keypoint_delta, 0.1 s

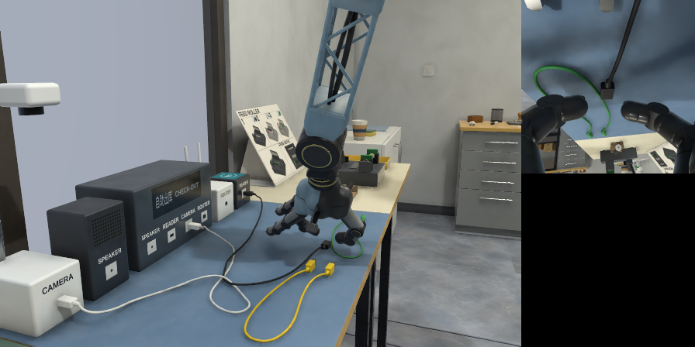R 140 349 954, 11 84 53, -91 -13 40, 35, tips 0 -34 161, 30 119 162, 0 24 158, -30 121 160. Camera 382, 0 21 98, 100 1 0

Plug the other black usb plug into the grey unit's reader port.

R498503499502501501494499505t500502497i500505495m500503501r500503497
